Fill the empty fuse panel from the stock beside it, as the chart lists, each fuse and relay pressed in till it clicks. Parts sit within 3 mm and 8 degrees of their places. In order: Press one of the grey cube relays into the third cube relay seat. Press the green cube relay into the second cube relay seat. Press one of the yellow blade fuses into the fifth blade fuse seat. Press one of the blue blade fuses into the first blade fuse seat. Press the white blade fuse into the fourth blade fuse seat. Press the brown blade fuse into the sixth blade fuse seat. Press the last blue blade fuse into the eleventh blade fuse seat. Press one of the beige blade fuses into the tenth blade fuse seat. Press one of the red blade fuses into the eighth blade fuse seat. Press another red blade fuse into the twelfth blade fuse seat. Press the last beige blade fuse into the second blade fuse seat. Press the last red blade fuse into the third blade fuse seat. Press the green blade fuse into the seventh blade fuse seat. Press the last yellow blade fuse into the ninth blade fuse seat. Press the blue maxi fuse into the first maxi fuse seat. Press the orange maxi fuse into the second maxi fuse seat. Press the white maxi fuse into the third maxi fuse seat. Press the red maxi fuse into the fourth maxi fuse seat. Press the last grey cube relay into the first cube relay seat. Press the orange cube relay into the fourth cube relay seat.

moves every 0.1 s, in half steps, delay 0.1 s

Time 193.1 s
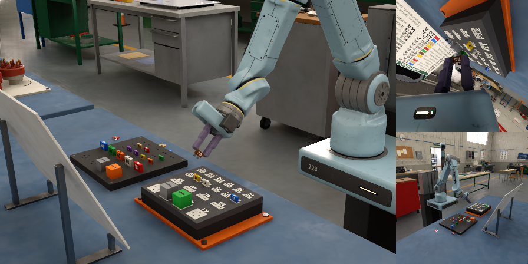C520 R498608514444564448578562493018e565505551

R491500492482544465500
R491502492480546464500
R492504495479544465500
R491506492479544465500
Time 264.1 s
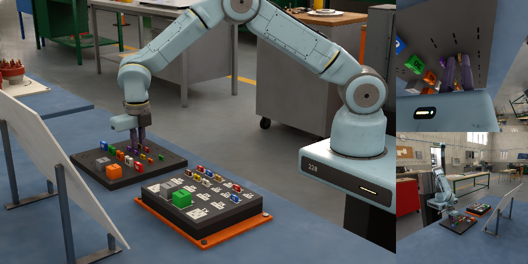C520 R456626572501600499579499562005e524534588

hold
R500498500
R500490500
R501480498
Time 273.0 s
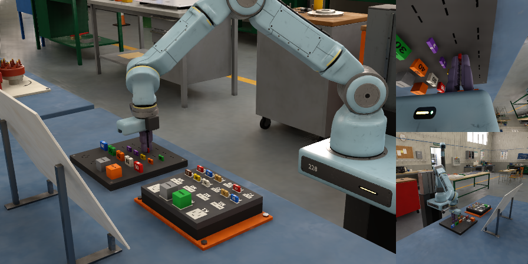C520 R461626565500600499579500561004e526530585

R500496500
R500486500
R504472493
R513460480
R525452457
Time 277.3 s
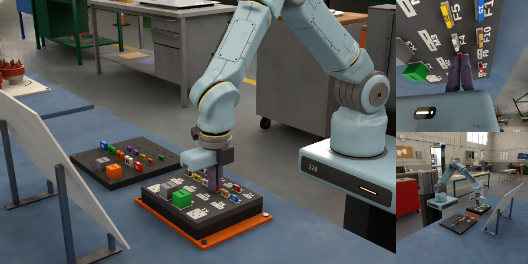C520 R506619493501600500579500561010e546520545

hold
hold
R500494500
R500484500
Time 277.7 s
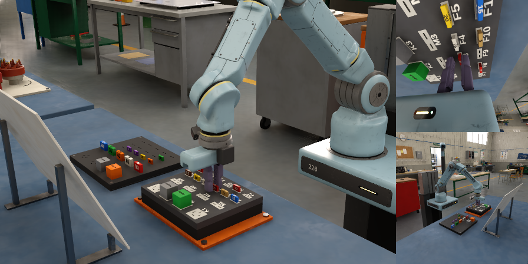C520 R506618493501600500579500561014e546519545

R495474511
R485470531
R469476556
R453484584
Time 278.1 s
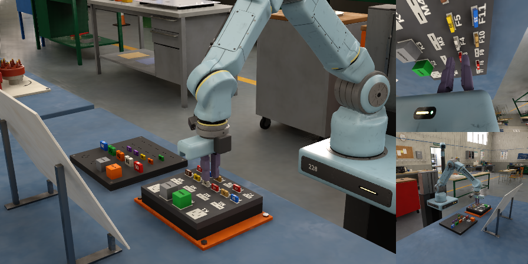C520 R503613499500600500579500561014e547516551

R445492600
R443498604
R444506602
R443510604
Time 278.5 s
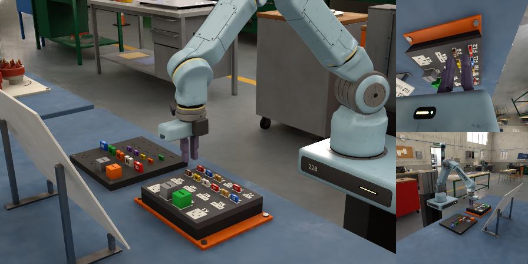C520 R490612521500600500579500561014e543515563

R444514602
R444518602
R447522594
R458524577
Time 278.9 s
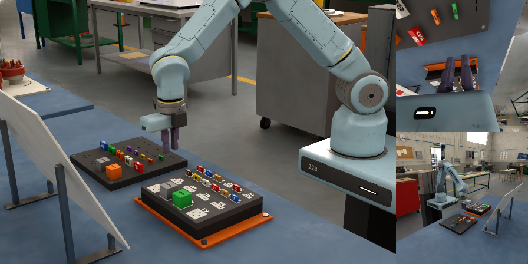C520 R478616543501600499579500561014e537519574

R472526551
R482524531
R490522515
R497520505
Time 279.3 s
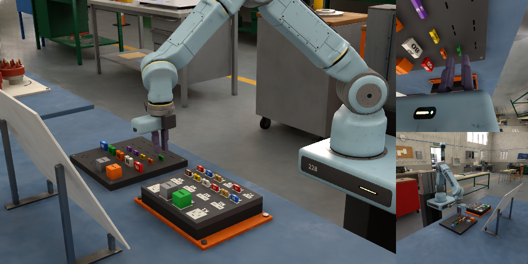C520 R473621551501600499579500561014e533522578

R500520500
R501520498
R500516500
R498510499
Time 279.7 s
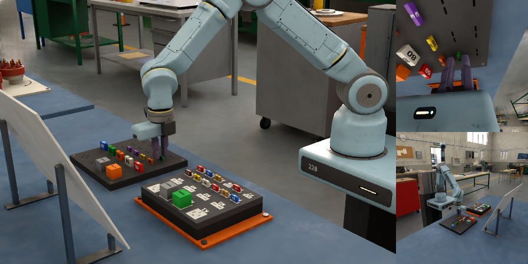C520 R473625551501600500579500561014e531524578

R497506498
hold
R500500500
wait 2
R500500500500500500486
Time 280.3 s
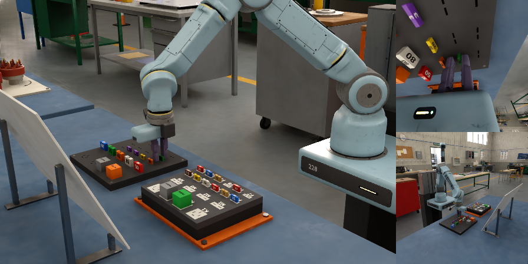C520 R473626551500600500579500561014e531525577

hold
hold
hold
hold
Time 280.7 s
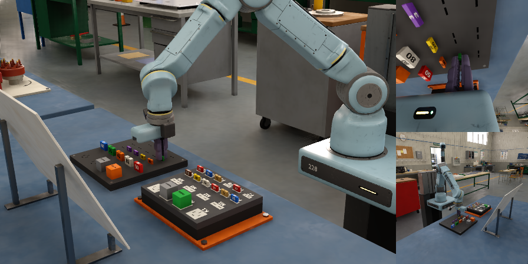C520 R473626550500600500579500561004e531525577

hold
R500496500
R500486500
R506472494
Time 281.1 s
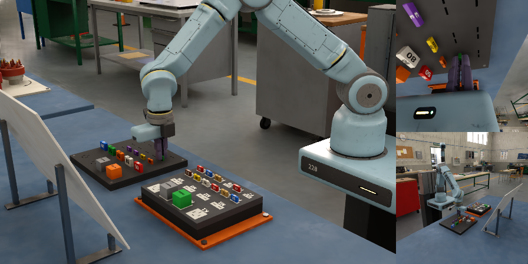C520 R473624550500600500579500561004e531524577

R514460483
R527454461
R545452436
R561458420
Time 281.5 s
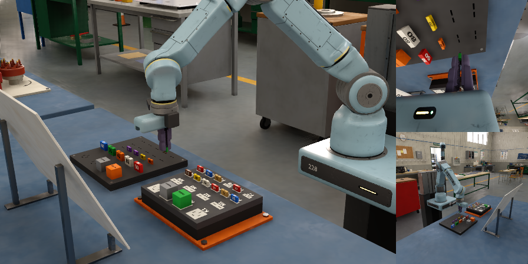C520 R480614540500600500579500561004e538518574

R565466413
R565474409
R565480409
R568486408
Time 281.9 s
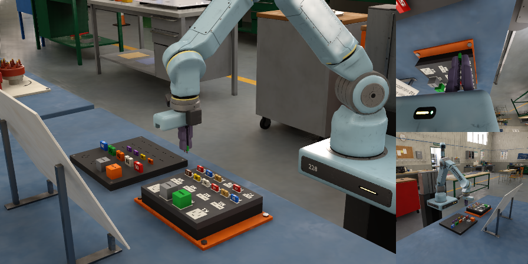C520 R493609523500600500579500561004e546512565

R567488410
R567494410
R568500408
R563506412
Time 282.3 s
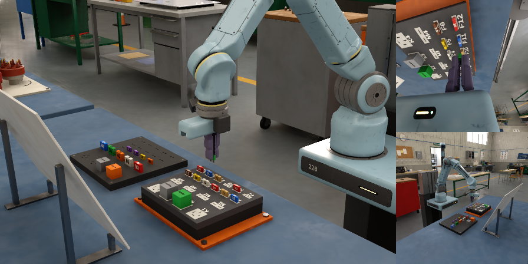C520 R509608504500600500579500561004e552510555

R561512416
R553518427
R543524444
R528528463
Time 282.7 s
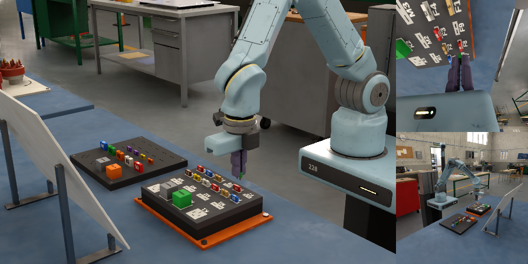C520 R521611488500600500579500561004e555513545

R515524481
R504518493
R501510498
hold
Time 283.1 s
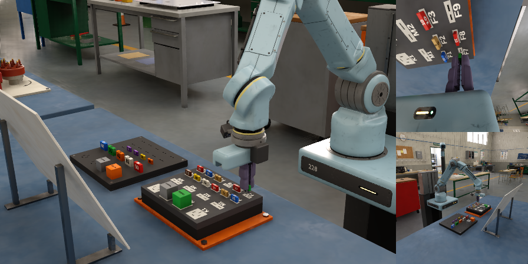C520 R523616486501600500579500561004e554515542

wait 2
R500502500
R500506500
R500508500
R500508500
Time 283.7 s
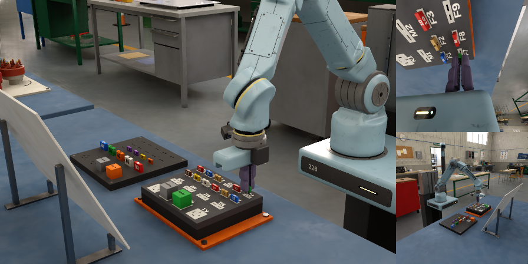C520 R523617486501600500579500561004e554515542

R500512500
R500516500
R500520500
R500522500
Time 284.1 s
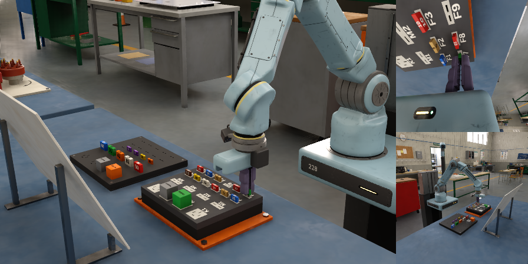C520 R523618486500600500579500561004e553516541

R500520500
hold
R500506500
R500500500
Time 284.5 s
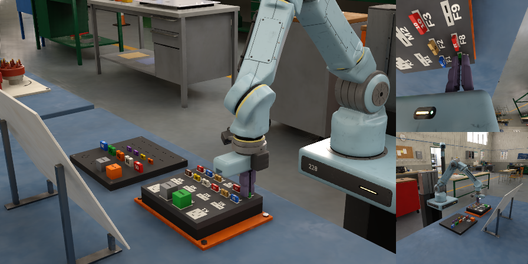C520 R523619486500600500579500561004e553516541

R500498500
hold
hold
R500498500500500500510
R500498500500500500508
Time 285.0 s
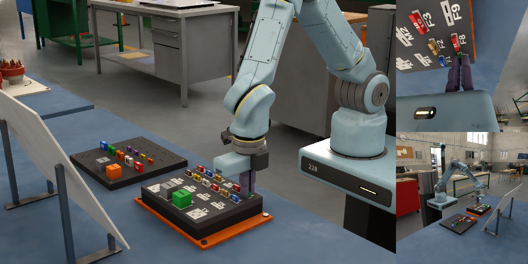C520 R523619486501600500579500561011e553516541

hold
hold
R500494500
R501484503
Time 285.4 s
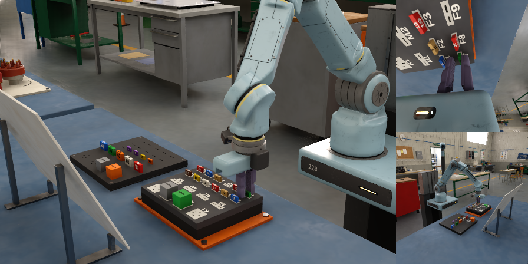C520 R523618486501600500579500561014e553516541

R492476512
R478474527
R457476546
R439482570
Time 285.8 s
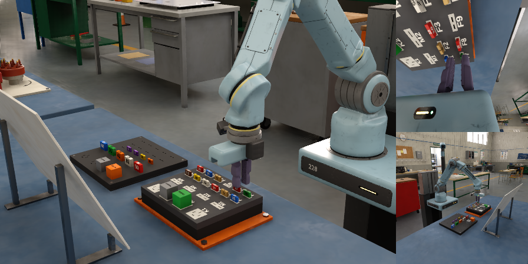C520 R516612493500600500579500561014e553513546

R425490585
R422496588
R424500586
R425504585
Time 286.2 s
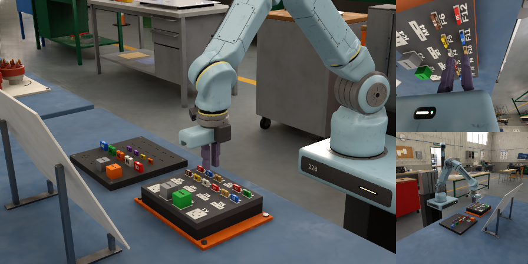C520 R499612512501600500579500561014e547513557

R424506586
R426508586
R424508586
R422510588
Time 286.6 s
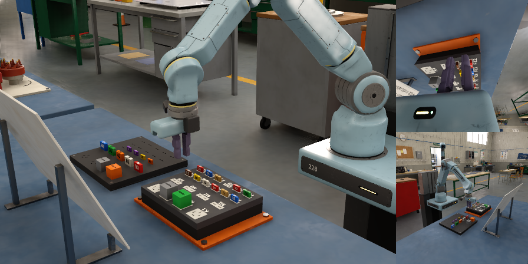C520 R484613528501600500579500561014e540517567

R425514585
R424518586
R432520577
R445520564
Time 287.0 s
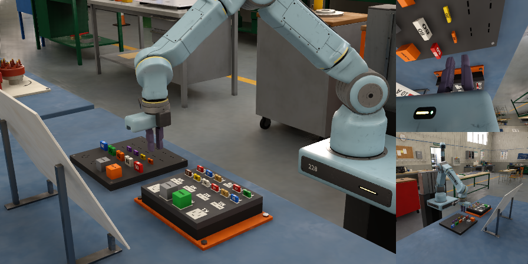C520 R466617548501600499579500561014e531524575

R459520545
R476522527
R490522512
R496520507
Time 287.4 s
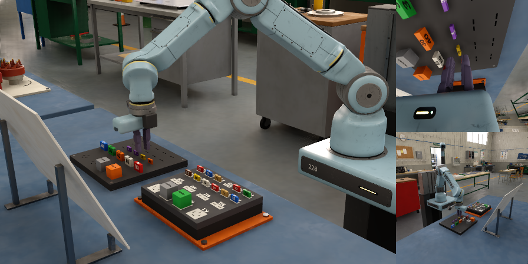C520 R461621553501600499579500561014e527529579

R499520502
R498518499
R499514497
R498510499
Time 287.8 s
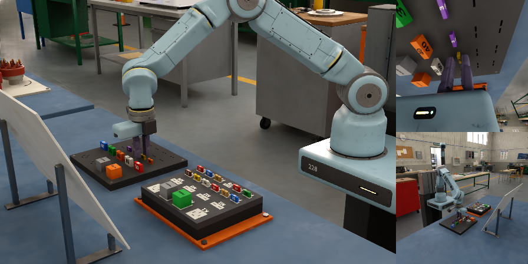C520 R461625553500600499579500561014e525531578

R498506499
hold
hold
hold
R500500500500500500486
